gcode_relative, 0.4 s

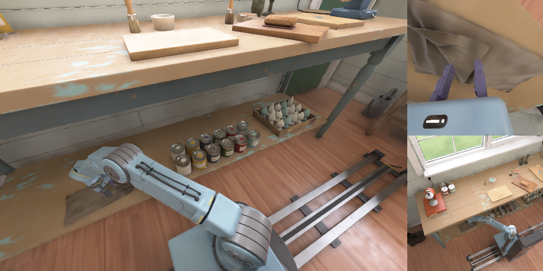R 558 453 256, 0 0 -100, -67 74 0, 40. Base. Camera 13 149 1015, 64 -31 -70, -43 -90 0

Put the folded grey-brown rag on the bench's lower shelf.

G91 G1 X-25.1 Y20.2 Z-3.5 A-0.1 B0.4 C3.1 S40.0
